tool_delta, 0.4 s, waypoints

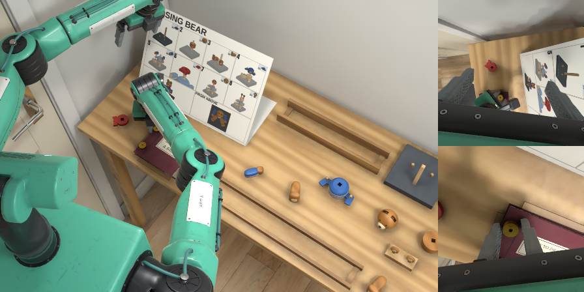R -255 1491 967, 1 100 0, 100 -1 -5, 31. L -287 1234 1117, -33 94 7, 77 23 60, 110. Base. Camera 1522, -4 86 52, 100 4 0

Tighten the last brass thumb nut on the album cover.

R500500499501500485500 L500500500500500500500 B500500500
